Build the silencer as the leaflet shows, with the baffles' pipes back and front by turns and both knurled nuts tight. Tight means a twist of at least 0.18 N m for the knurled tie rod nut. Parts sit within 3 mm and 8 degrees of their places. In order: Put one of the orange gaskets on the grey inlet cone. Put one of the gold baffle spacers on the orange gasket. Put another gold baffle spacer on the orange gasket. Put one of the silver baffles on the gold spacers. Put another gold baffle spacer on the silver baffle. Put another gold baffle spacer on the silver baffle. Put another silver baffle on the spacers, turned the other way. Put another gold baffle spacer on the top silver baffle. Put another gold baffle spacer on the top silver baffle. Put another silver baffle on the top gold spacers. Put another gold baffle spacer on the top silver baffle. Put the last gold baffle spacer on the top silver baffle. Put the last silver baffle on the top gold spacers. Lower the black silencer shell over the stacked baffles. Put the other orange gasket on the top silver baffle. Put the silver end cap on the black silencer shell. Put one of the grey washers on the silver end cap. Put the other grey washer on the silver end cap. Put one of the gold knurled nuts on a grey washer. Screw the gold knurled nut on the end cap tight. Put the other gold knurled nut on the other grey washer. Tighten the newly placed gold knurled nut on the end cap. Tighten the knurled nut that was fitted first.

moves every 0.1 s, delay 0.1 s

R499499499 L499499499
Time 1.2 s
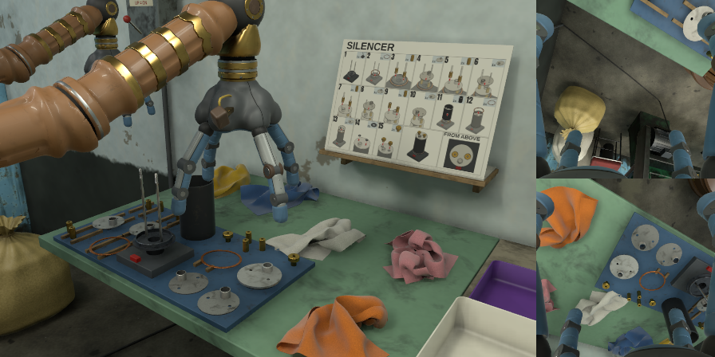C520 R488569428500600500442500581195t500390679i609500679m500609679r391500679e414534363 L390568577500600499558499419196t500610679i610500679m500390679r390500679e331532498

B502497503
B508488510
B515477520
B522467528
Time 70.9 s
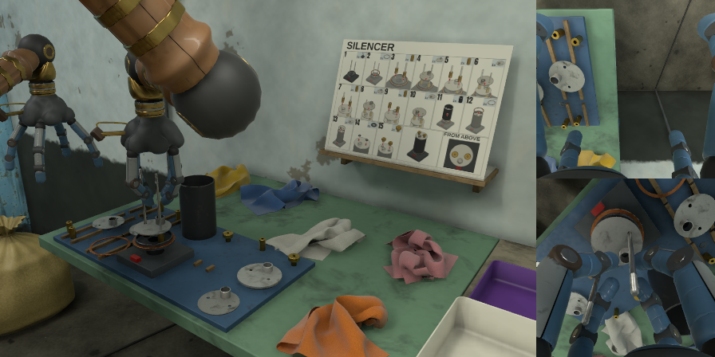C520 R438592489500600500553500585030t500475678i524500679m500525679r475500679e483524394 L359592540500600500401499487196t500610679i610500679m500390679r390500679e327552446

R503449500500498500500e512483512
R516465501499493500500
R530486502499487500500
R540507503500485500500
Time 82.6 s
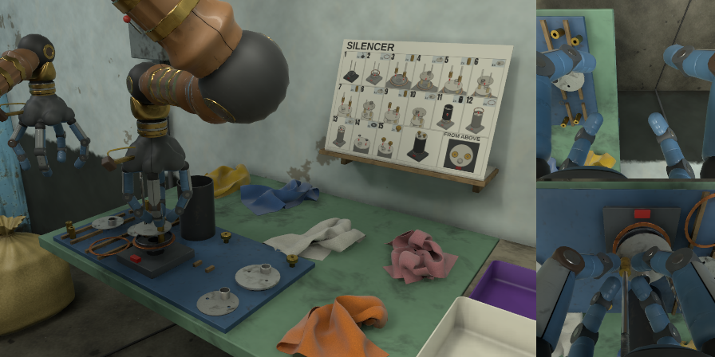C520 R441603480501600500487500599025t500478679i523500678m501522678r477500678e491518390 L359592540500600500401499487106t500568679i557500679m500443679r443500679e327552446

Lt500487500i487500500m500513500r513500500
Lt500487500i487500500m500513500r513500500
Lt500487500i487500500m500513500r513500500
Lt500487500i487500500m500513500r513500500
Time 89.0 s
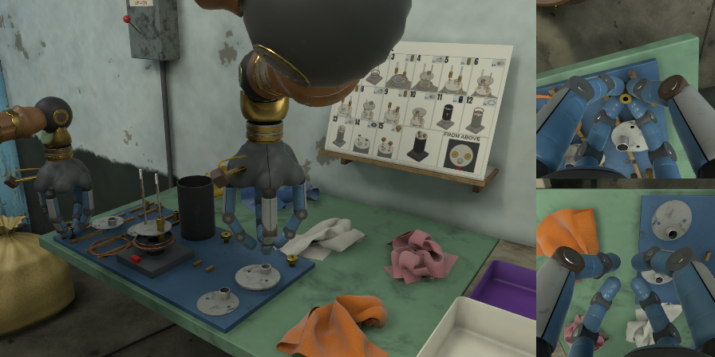C520 R498593432501600500487500599025t500478679i523500678m501522678r477500678e508498331 L377625510499600500401499513012t500515680i516500680m500484680r484500680e310552431

Lt500493495i490500493m500511493r511500493
Li491500495m500510494r510500494
hold
Lt500494497r509500495
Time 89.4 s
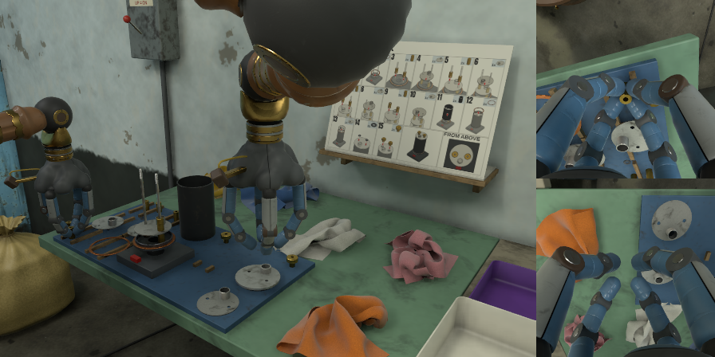C520 R498593432501600500487500599025t500478679i523500678m501522678r477500678e508498331 L377625510499600500401499513010t500515679i515500679m500485679r485500679e310552431

Le506500497
hold
L499500500e508501496
Le508501496
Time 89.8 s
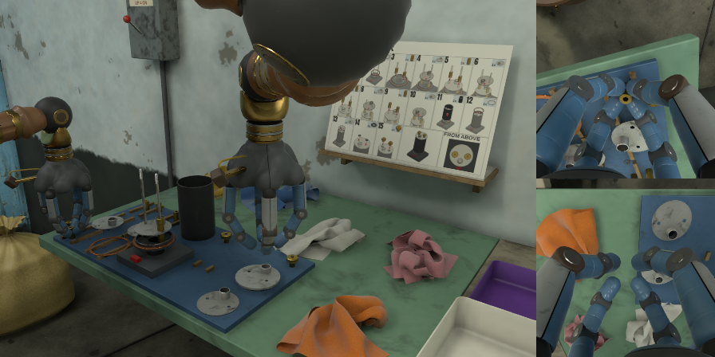C520 R498593432501600500487500599025t500478679i523500678m501522678r477500678e508498331 L377625510499600500401499513010t500515679i515500679m501485679r485500679e311552430

hold
Le506500497
hold
Le507500497
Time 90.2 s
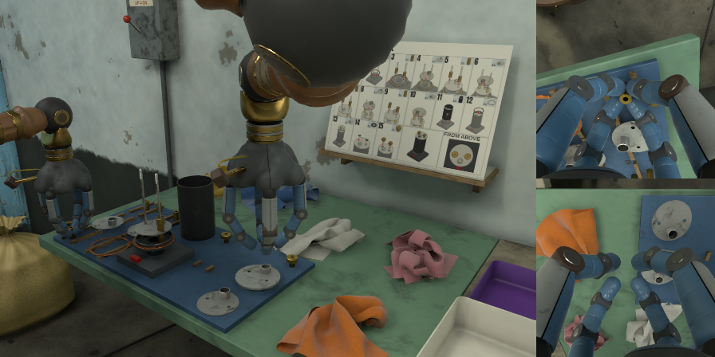C520 R498593432501600500487500599025t500478679i523500678m501522678r477500678e508498331 L377625510499600500401499513010t500515679i515500679m501485679r485500679e313553428

hold
Li491499495m498509495e507500497
hold
Le507500497
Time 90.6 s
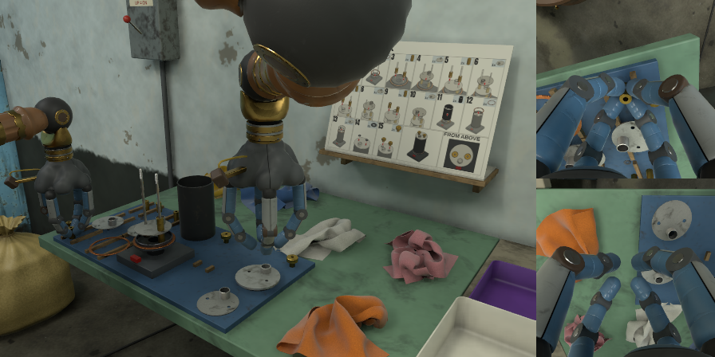C520 R498593432501600500487500599025t500478679i523500678m501522678r477500678e508498331 L377625510499600500401499513010t500515679i515500679m501485679r485500679e315553426

hold
Le507500497
hold
Le507500497
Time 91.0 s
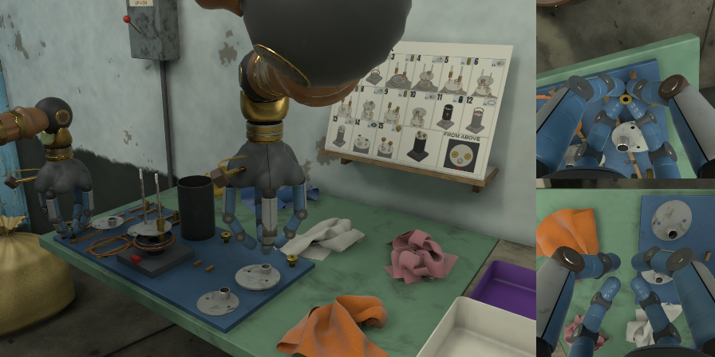C520 R498593432501600500487500599025t500478679i523500678m501522678r477500678e508498331 L377625510499600500401499513010t500515679i515500679m500485679r485500679e318553425

hold
Le507500497
hold
Le507500497
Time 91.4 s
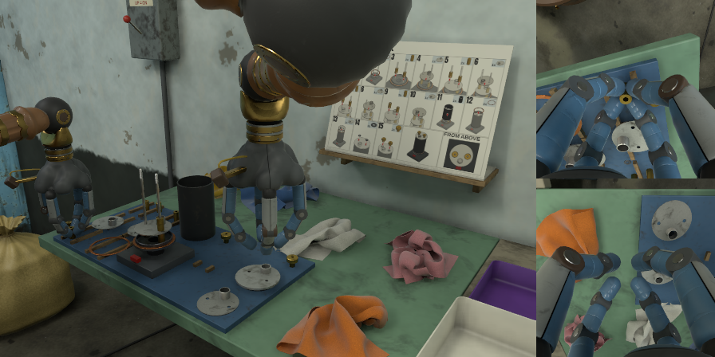C520 R498593432501600500487500599025t500478679i523500678m501522678r477500678e508498331 L377625510499600500401499513010t500515679i515500679m500485679r485500679e320552423

hold
Le508499497
hold
Le508500497
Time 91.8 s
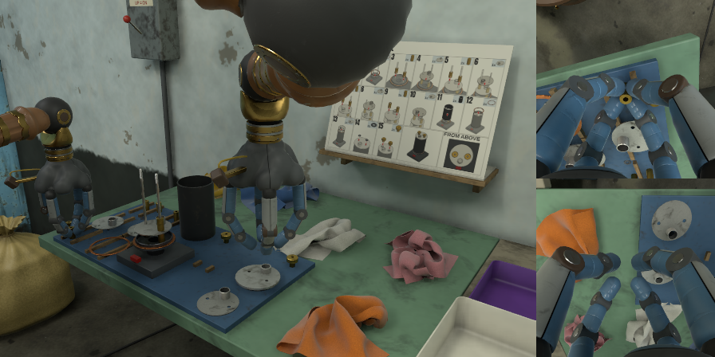C520 R498593432501600500487500599025t500478679i523500678m501522678r477500678e508498331 L377625510499600500401499513010t500515679i515500679m500485679r485500679e323552421

Le509500496
Le509499496
hold
Le508499497
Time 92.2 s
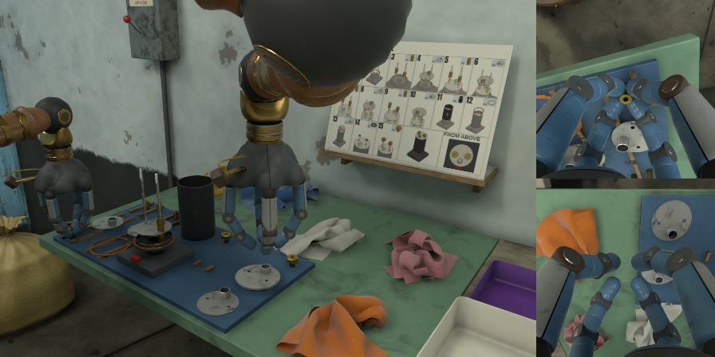C520 R498593432501600500487500599025t500478679i523500678m501522678r477500678e508498331 L377625510499600500401499513010t500515679i515500679m500485679r485500679e327552419

Le511499495
Le510499496
Le509499497
Le510498496
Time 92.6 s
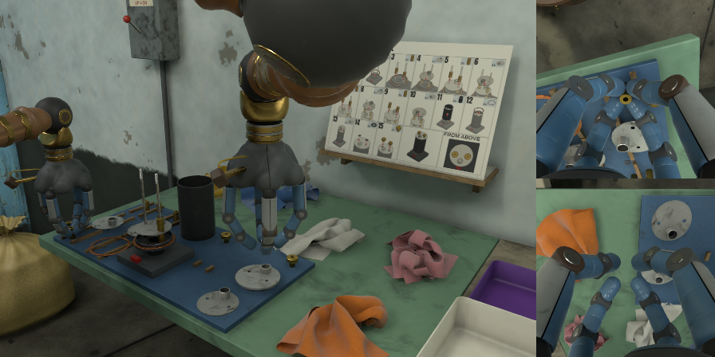C520 R498593432501600500487500599025t500478679i523500678m501522678r477500678e508498331 L377625510499600500401500513010t500515679i515500679m500485679r485500679e330551417

Le511498496
Lt500493496i492499496m500509495r509501495e511498496
Le512498496
Le513497496
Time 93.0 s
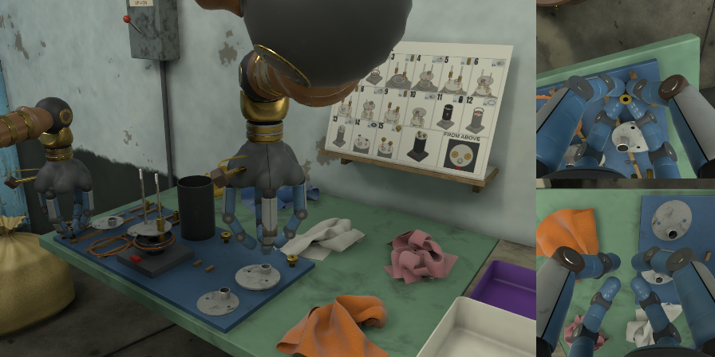C520 R498593432501600500487500599025t500478679i523500678m501522678r477500678e508498331 L377625510499600500401499513010t500515679i515500679m500485679r485500679e335551415

Le514497495
Le514497495
Le515496495
Le516495495
